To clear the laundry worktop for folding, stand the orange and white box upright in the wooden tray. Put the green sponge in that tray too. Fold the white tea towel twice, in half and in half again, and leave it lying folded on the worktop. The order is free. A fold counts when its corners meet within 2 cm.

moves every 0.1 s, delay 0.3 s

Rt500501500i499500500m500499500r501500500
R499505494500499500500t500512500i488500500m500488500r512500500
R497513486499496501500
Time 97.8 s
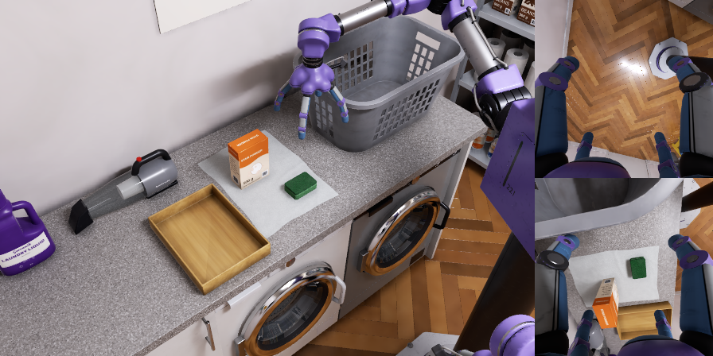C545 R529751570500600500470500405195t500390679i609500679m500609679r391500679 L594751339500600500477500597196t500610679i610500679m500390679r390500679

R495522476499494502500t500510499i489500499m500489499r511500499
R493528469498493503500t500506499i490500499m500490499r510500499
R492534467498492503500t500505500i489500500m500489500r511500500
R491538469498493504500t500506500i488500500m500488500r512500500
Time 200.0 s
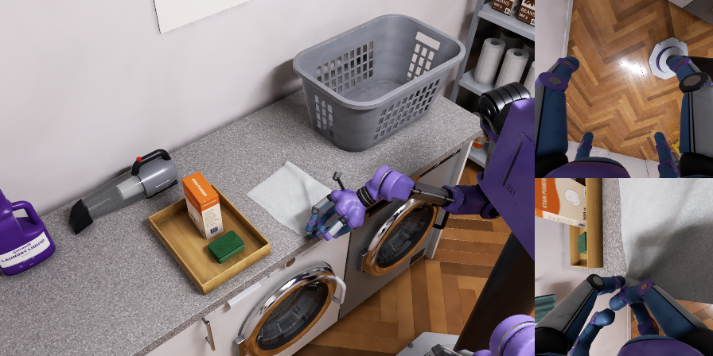C545 R529807496422561487561570463001t500490679i481500647m500511679r466500632 L594751339500600500477500597196t500610679i610500679m500390679r390500679

R499497508493506504500
R499496508492506505500
R499495508491507505500
R499495509490507505500
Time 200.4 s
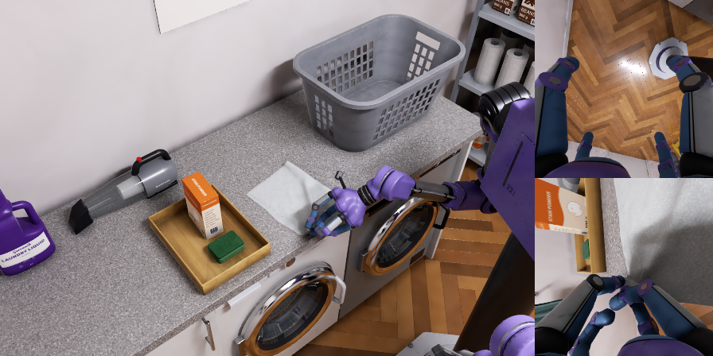C545 R528805499419557488555569453001t500490679i481500647m500511679r466500632 L594751339500600500477500597196t500610679i610500679m500390679r390500679

R499494510490507506500
R499494510490507506500
R499494510491506506500
R498494510491506506500
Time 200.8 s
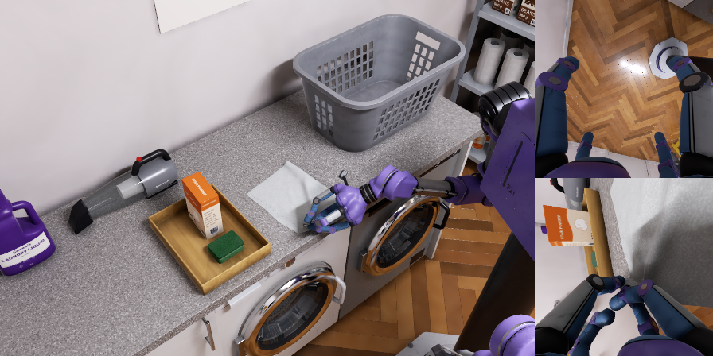C545 R527804502415551489547566441001t500490679i481500647m500511679r466500632 L594751339500600500477500597196t500610679i610500679m500390679r390500679

R498494511490506506500
R498495512490506506500
R498495513490506507500
R498495513490506507500
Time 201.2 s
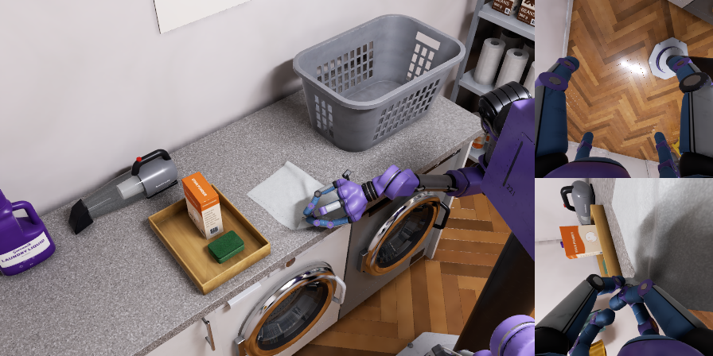C545 R527800507409541491534559427001t500490679i481500647m500511679r466500632 L594751339500600500477500597196t500610679i610500679m500390679r390500679

R498495513490506506500
R498496513491505506500
R497497514492505506500
R497497514493505505500
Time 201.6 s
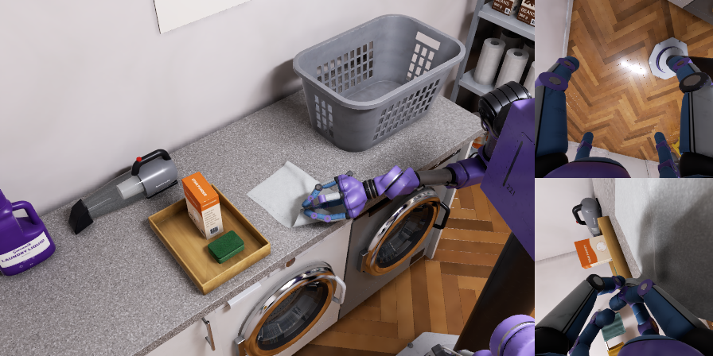C545 R526798512405531493522549416001t500490679i481500647m500511679r466500632 L594751339500600500477500597196t500610679i610500679m500390679r390500679

R497497514493505505500
R498497514493504504500
R498498513494504504500
R498498510496503503500
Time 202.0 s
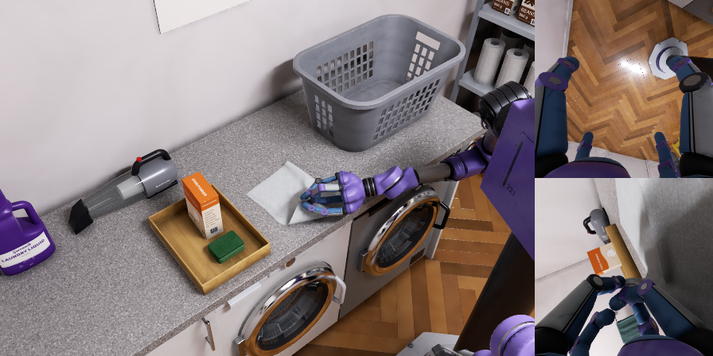C545 R524796517403524496514541410001t500490679i481500647m500511679r466500632 L594751339500600500477500597196t500610679i610500679m500390679r390500679

R499499505498502502500
hold
R500500501
hold
